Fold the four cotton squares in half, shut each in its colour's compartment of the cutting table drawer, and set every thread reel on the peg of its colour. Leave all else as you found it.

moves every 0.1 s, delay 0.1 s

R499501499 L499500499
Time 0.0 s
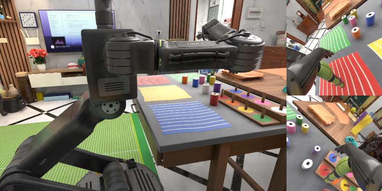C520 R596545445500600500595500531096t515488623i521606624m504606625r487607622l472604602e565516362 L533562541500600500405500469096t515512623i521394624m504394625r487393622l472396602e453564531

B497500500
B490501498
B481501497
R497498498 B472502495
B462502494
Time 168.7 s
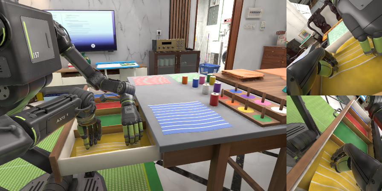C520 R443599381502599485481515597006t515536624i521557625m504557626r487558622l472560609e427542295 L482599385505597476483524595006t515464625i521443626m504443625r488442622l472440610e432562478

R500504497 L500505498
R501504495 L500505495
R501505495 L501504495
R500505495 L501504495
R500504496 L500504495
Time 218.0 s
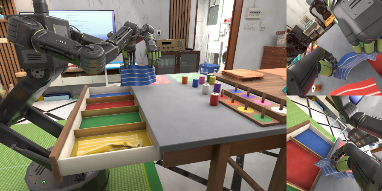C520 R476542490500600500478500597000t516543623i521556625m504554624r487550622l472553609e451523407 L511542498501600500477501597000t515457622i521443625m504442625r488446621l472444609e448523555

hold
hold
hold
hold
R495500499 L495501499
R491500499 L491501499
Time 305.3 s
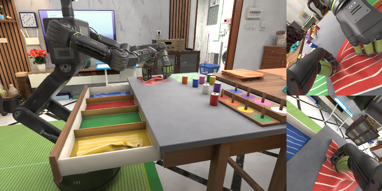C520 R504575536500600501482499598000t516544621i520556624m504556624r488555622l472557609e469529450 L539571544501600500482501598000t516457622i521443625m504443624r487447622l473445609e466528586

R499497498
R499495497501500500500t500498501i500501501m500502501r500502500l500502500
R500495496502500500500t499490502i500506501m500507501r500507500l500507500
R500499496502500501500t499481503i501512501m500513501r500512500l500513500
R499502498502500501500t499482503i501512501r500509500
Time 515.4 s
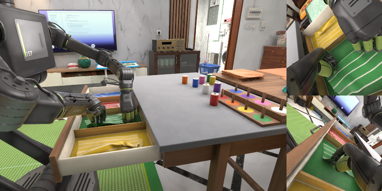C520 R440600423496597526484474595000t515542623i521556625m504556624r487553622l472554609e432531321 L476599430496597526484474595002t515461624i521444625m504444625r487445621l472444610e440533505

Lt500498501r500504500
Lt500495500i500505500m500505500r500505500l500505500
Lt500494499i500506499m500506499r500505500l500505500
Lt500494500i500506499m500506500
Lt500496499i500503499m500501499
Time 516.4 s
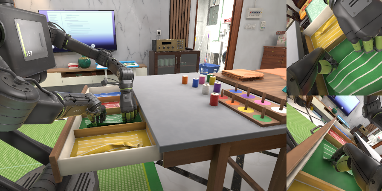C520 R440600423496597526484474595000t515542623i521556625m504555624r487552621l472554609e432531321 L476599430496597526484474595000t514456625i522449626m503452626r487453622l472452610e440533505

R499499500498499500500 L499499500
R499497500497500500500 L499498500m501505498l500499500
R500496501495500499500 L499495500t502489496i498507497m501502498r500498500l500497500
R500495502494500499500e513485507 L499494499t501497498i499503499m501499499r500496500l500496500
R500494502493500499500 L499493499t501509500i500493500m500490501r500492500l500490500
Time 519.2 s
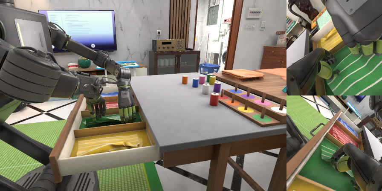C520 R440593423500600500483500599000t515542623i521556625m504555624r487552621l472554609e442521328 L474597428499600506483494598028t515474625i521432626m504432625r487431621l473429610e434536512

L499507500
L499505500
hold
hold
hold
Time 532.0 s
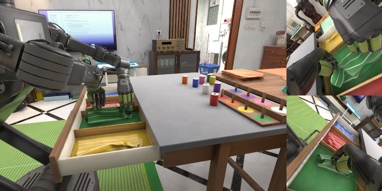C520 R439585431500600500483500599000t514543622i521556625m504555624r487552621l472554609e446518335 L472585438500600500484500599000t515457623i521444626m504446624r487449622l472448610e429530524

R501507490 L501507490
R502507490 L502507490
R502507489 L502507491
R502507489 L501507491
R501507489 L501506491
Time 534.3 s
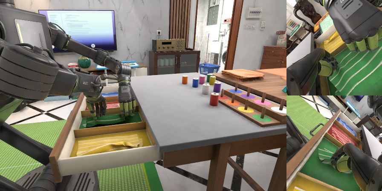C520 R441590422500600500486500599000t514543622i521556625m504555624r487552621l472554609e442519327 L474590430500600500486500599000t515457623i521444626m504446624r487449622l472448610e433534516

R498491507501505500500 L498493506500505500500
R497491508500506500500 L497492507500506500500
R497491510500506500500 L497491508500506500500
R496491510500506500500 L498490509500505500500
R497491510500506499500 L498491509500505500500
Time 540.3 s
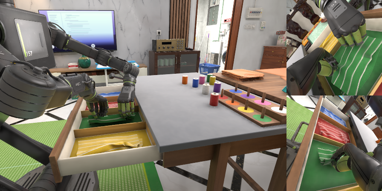C520 R441592426500600500522500598000t514543622i521556625m504555624r487553621l472554609e438529328 L475591431500600500522500598000t515457623i521444626m504446624r487449622l472448610e437533511

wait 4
R499501501
hold
hold
hold
L500501499500502500500
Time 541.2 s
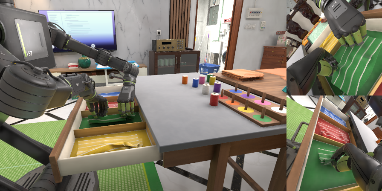C520 R441592426500600500522500598000t514543622i521556625m504555624r487553621l472554609e438529328 L474591431500600500522500598000t515457623i521444626m504446624r487449622l472448610e437533511

R500500499 L500501498500504500500
R500500498 L500501497500505500500
R500501497 L500501496500507499500
R500501497 L501501495500508499500
R500501498500499500500 L502501496501507500500
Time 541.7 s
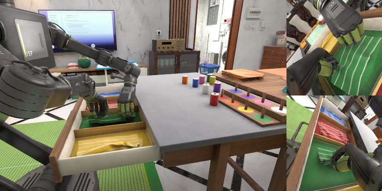C520 R442592425500600500522500598000t514543622i521556625m504555624r487553621l472554609e438528327 L475592429501600500531500595000t515457623i521444626m504446624r487449622l472448610e439533507

R500501498 L501501497501506500500
R500501498 L500501499500504500500
L499501499
L499501500500501500500
hold
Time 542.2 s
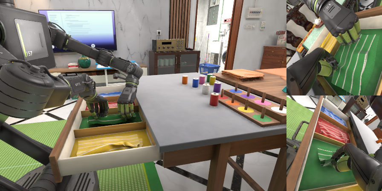C520 R442592425500600500521500598000t514543622i521556625m504555624r487553622l472554609e438528327 L475592428500600500538500592000t515457623i521444626m504446624r487449622l472448610e440533504

hold
Ri500494498
R499501499t502503499i500497499m500501500r500502500l500502500 L500500499t501497499i500504498m500498500r500497500l500497500
R500501499t501489501i500508500m500510501r500512501l499512500 L500499498500499500500t500511501i500492499m500489501r500488501l499491500
R500500498500501500500t501489502i500506500m500507501r501509500l500510500 L500498497t500510502i500494500m500492502r500489500l500488500
R500494497t501476502i500519501m500516501r501516500l499517500 L499493497500498500500t500523501i500482500m500484501r500480500l500481500
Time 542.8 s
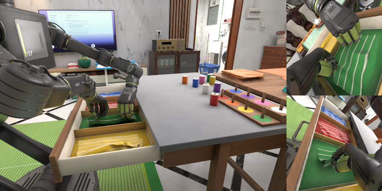C520 R442591424500600500522500598010t515536623i521560625m504562625r487561622l472562610e438528326 L476591427500600500538500592010t515464623i521440625m504439625r487441622l472440610e440533504

R499488497500500500500t500491501i500506500m500504500r500505499l501506500e504487496 L499488497500496500500t500509501i500494501m500495501r500493500l500493500
R497485497500497500500t500488500i500511500m500510500r500511500l501510500 L499485498499493499500t500513500i500489500m500489500r500489500l501490500
R496484496500494500500l501507499 L499483498499490499500t500506500m500494500r500494500l500493499
R497484495500492500500i500505500 L499483498500488500500
R497485495500491500500 L499485497500488500500
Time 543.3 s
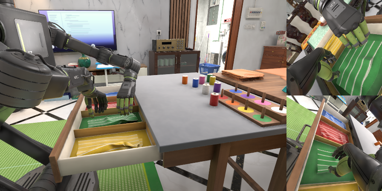C520 R441583422500600500514500599039t515520624i521574625m504574625r488574622l473576609e439520324 L475583426501600500524500597039t515480624i521426625m504426625r487426622l472424609e440530508

R497486495500491500500l500501500 L499486496500487500500l500499500
R498485495500491500500 L499485497500487500500e501489509
R498485494500491500500 L499485497500487500500
R497485494500491500500 L499486497500487500500
R498488496500493501500 L498489497500490500500
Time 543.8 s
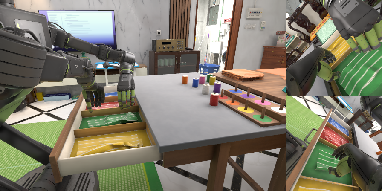C520 R440575419500600500497500600040t515520624i521574625m504574625r488574622l473577609e441510321 L475574424501600500499500600040t515481624i521426625m504426625r487425622l472423609e440526512

R499492498500495501500 L498492499500493500500
R499497499 L499497500500496500500
hold
hold
R499501496 L500501496
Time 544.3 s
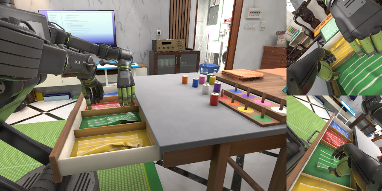C520 R440572418499600500492500600040t515520624i521574625m504574625r488574622l473577609e441508321 L475572424501600500492500600040t515481624i521426625m504426625r487425622l472423609e440525513

R499502491t500501500m500499500l500499500 L501502491t500499500i500501500r500501500l500501500
R500504485500499499500i500499500 L502503486500499500500m500501500
R501505480i501500500r500499500l500498500 L502504481r500502500l500502500
R502505475500498500500t500505500i500498500m500499500 L503504477500499500500t500495500i500502500m500502500l500501500
R503505472t500499500i500501500r500498500l500498500e482492479 L503504473500498500500t500501500i499500500m500501500r500502500l500502500
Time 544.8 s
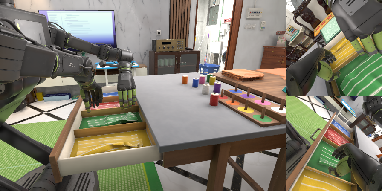C520 R440574409500600500491500600038t515521624i521574625m504573625r488574622l472575609e435508313 L477573415500600500491500600038t515479624i521427625m504427625r487427622l472425609e443526506

R503506470500499500500t500504500i499498500m500498500 L503504472t500496500i500502500m500501500l500501500
R503506469500498500500t500500501i500498500m500498500r500498500 L503504473500498499500t500501500i500500501l500502500
R502505470499498500500t500504500m500499500l500499500 L503505473t500495500i500502500m500501500r500501500l500501500
R502503472499498500500t500501500i500498500m500498500r500498500l500498500 L504505472t500501500i500501500r500502500l500502500
R503503472 L504505473499498500500t500496500i500504499m500502500l500501500
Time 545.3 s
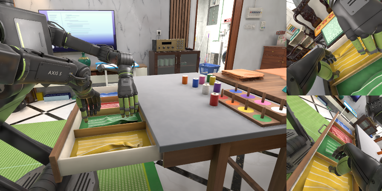C520 R442576392500600500487500599032t515524624i521571625m504571625r488571622l472574609e423505302 L479576399500600501488499599033t515476624i521429626m504428625r487429622l472427609e447528491

R503504471500499500500i500501500m500499500r500498500l500498500 L504505474t499500500i500502500m500503500r500502500l500502500
R503505472500498500500t500505499i500498500m500499500 L503506474500498499500t500496500i500502500m500501500l500501500
R503506474t500499500i500501500l500499500 L502505474t500501500i500499500l500501500
R503505477499499500500t500504500i500498500m500499500 L503504477500499500500t500496499i500502499m500501499l500501500
R503505481499499500500t500498500i500501500r500499500l500499500 L503503481499499500500t500501500i500501500m500501500r500501500
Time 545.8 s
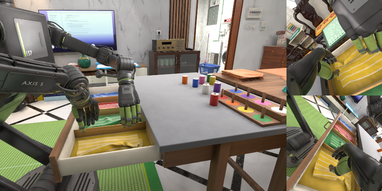C520 R444578376500600500485500599030t515526624i521571625m504569625r488569622l472572609e412505295 L481578384500600501485499599029t515474624i521431625m504430625r487430622l472428609e448529477

R502504486t500504500i500498500m500499500 L503502486m500502500
R501502491500499500500t500499500 L502502491
R501501496t500499500 L501501495
hold
L499500501500499500500
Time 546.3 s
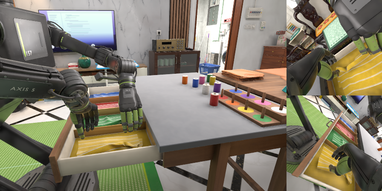C520 R445579372500600501484499599028t515526624i521569625m504569625r488569622l472571609e409505294 L482579379500600500484500599028t515475624i521432625m504432625r487431622l472429609e448529471

R499500501
hold
L500501501
hold
R499501501
R499504500
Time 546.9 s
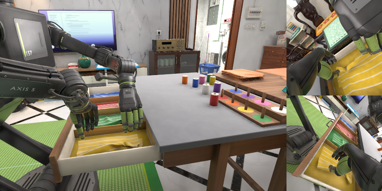C520 R445579372500600500484500599028t515525624i521569625m504569625r488569622l472571609e409505294 L482579379500600500483500599028t515475624i521432625m504432625r487431622l472429609e448529472

R499508500
R499513499t500504500i500498500m500499500
R500515498t500499500i500501500m499500500r500499500l500499500
R500515498t500504500i500498500m500499500e504501502
R500514499t499500500i500499500 Le503496501
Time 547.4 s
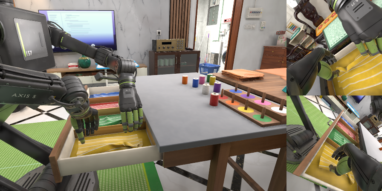C520 R445585371500600500484500599027t515527624i521568625m504568625r488568622l472570609e410506295 L482579379500600500483500599028t515475624i521432625m504432625r487431622l472429609e448529472

R501514498t500500501
R501515498t500499500
R501516499t500499500
R500517500m500499500l500499500
R499517500
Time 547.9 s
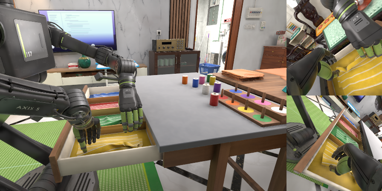C520 R446593370500600500484500599025t515527624i521567625m504567625r488568622l472570609e412510296 L482579379500600500483500599028t515475624i521432625m504432625r487431622l472429609e449528472

R499517500
R500513499
R499509500
hold
R499502500
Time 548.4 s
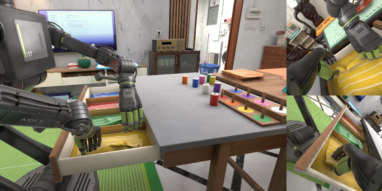C520 R446600369500600500484500599025t515527624i521567625m504567625r488568622l472569609e413513297 L482579379500600500483500599028t515475624i521432625m504432625r487431622l472429609e449528472

hold
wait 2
Rt500503500i500499500r500494500l500494500
Rt501507498i500497499m500498499
Rt500502500i500499500m500499500
Rt501505499i500497500m500498500r500497500
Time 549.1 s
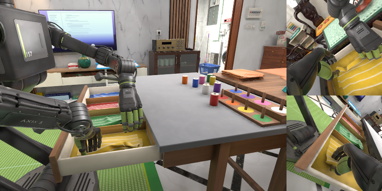C520 R446600369500600500484500599020t515531624i521565625m504566625r488563622l472564609e413513297 L482579379500600500483500599028t515475624i521432625m504432625r487431622l472429609e449528472

Rt501508498i500496499m500498499
Rt501511497i500494498m500497499l501499500
Rm500497499r500499500l501498500
Ri500497500
Rm500498500r500499500l500499500
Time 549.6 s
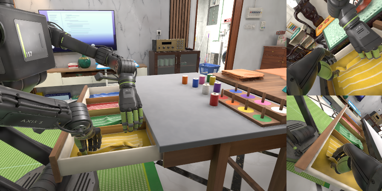C520 R446600369500600500484500599006t516540621i521560623m504562624r488560622l473562609e413513297 L482579379500600500483500599028t515475624i521432625m504432625r487431622l472429609e449528472

Rt500502500r500499500l500499500
Rt500503499i500498499m500498500r500498500l500499500
Ri500497499m500498500r500498500l500498500
Rt500503499r500498500
hold
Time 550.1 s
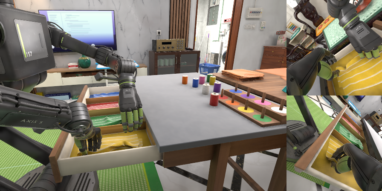C520 R446600369500600500484500599003t516541621i521558624m504560624r488558622l473560609e413513297 L482579379500600500483500599028t515475624i521432625m504432625r487431622l472429609e449528472

hold
Rm500499500r500499500l500499500
Rt500503499
Ri500498500
Rt500504499m500499500
hold
Ri500497499r500499500l500499500
Rm500498499
R500499502t500505499
R500497503
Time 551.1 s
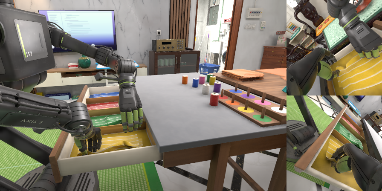C520 R446600369500600500484500599002t516542622i521557624m504558624r488556622l472558609e413513297 L482579379500600500483500599028t515475624i521432625m504432625r487431622l472429609e449528472

R499494504
R498492504i500497499m500498500r500499500l500499500
R499490503
R499489504i500496499
R498490504499500500500t500505498r500499500
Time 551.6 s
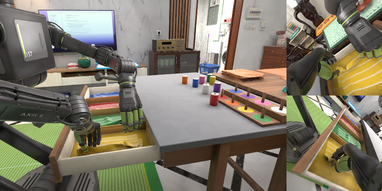C520 R446595371500600500484500599000t516542622i521557624m504557624r488555622l472557609e413511297 L482579379500600500483500599028t515475624i521432625m504432625r487431622l472429609e449528472

R498491504
R499491504r500499500l500499500e501492499
R498491504m500498500
R497492504
R497494503i499496499
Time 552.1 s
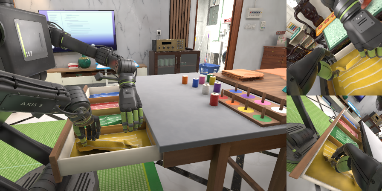C520 R445590372500600500484500599000t516542622i521557624m504557625r488555622l472556609e413508296 L482579379500600500483500599028t515475624i521432625m504432625r487431622l472429609e449528472

R499496503r500499499
R499499502
Ri500495499
Rr500499500
hold
Rt501507498m500498499l500499500
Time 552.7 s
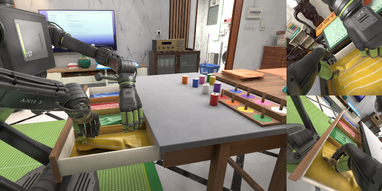C520 R445589373500600500484500599000t516541622i521556625m504556624r488554622l472555609e413508296 L482579379500600500483500599028t515475624i521432625m504432625r487431622l472429609e449528472

hold
R500501500r500499500 L499501501
R500501498 L499503500500501499500
R501502497i500495498 L498506499500502499500t500498500i500502500l500501500
R502502496r500499500 L497508499500503500500t501493499i500504499m500502500
R501503495 L497509499500503500500t500498500i500501500m500501500r500501500
R501503495 L497509498500503500500t500501500l500501500
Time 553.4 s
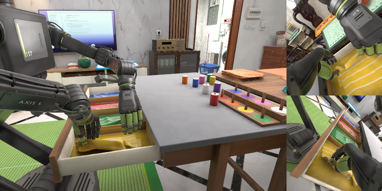C520 R446589371500600500484500599000t516542622i521557625m504556624r488553622l472555609e412508296 L482582379501600500487500599023t515471624i521434625m504433625r487431622l472430609e448529471

R502503495 L497509498500503500500t499502500l500501500
R502503495 L497508499499502500500t500501500r500501500
R501502496 L497507499499502500500
R501501497 L498505499500502500500
R500501498 L498503499
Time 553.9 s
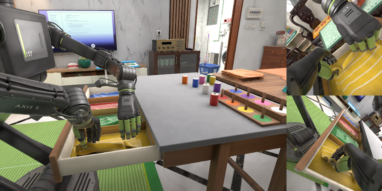C520 R447590368500600500484500599000t516542622i521557625m504556624r488553622l472555609e411508295 L480586378500600500492500600025t515473624i521433625m504433625r487433622l472430609e447531469

L498502500
hold
hold
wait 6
L499501500501500500500t500499500i500501500r500501500l500501500
L498502499503499500500t500494499i500504499m500502500e503492494
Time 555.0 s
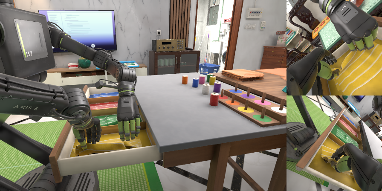C520 R447590368500600500484500599000t516542622i521557625m504556624r488553622l472555609e411508295 L480587377500600500492500600025t515473624i521433625m504433625r487433622l472430609e447531468

L498503497506498500500t500499500i500501500m500501500r500502500l500502500e504488489
R500501501 L498504496508497500500t500496499i500503499m500502499l500502500
L497504496509497501500t500502500i500499500m501500500r500502500l500503500
L497504496510497501500t500497500i500502500m500501500
R499500501 L497504496509497501500t500503501i500498501m500499501r500502500l500502500
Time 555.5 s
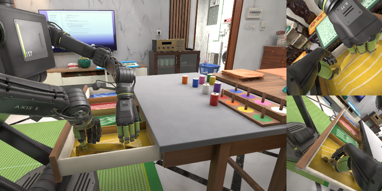C520 R447591368500600500484500599000t516542622i521557625m504556624r488553622l472555609e411508295 L479588376499599514488486598019t515470623i521436625m504435625r487435622l472433609e448527459

L497505497507498501500t500498500i500501500m499500500
L498506499505498500500t500501500i500499500
L498506500504499500500t500496499i500503499m500502499
L499505501t500501500i500499500m501500500
L499505501501500500500t500496500i500502500m500501500
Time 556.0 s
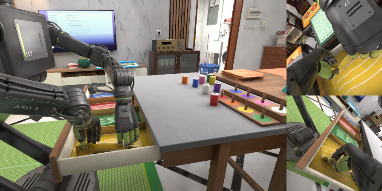C520 R447590368500600500484500599000t516542622i521557625m504556624r488553622l472555609e411508295 L478591375497597525485475596017t515468623i521437625m504435625r487437622l472435609e446526453

L499506502t501492498i500504499m500502500
L498506502t501490497i500505498
L498506502t500503501i500499501m500499501
L498506502t499502501i500499501m500499500
L499506502t499506502i500496501m500499500
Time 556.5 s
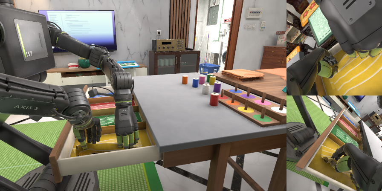C520 R447590368500600500484500599000t516542622i521557625m504556624r488553622l472555609e411508295 L478594376497597526485474595011t516463623i521439625m504437625r487437622l472435609e446527453

L499505501t500497499i500502499m500503499r500505500l500505500
Lt500504501i500499500m500502500r500500499l500501500
Li500500501r500499500l500499500
hold
hold
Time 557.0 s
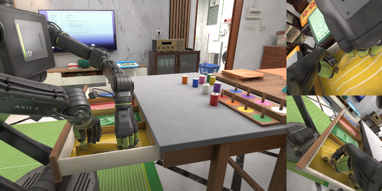C520 R447590368500600500484500599000t516542622i521557625m504556624r488553622l472555609e411508295 L478595376497597526485474595015t515468624i521437625m504438625r487438621l472436609e446528453

hold
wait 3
L499500502
hold
hold
hold
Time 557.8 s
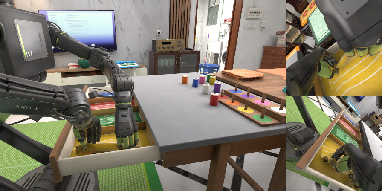C520 R447590368500600500484500599000t516542622i521557625m504556624r488553622l472555609e411508295 L478595376497597526485474595016t515469624i521438626m504438625r487437622l472435609e446528454

L500501500
L499502501
L499503501
L500503502500499500500
L499503502
L499504502
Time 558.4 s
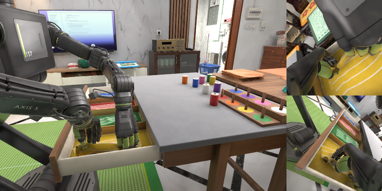C520 R447590368500600500484500599000t516542622i521557625m504556624r488553622l472555609e411508295 L478596376496597526484474595016t515469624i521438626m504438625r487437622l472435609e445528454

hold
L499502501
L499501501499500501500
hold
L500500501500500500500
